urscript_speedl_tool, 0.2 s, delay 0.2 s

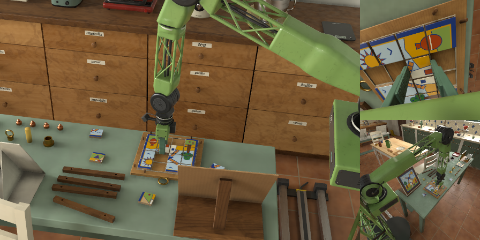R -6 1242 1497, 0 100 0, 13 0 99, 49. Base. Camera 1262, 3 59 81, 100 -5 0

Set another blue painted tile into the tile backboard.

speedl(in_tool([0.000, 0.000, 0.000, 0.00, 0.00, 0.00]), a=5)
rq_move(98)
set_base([0.000, 0.000, 0.00])
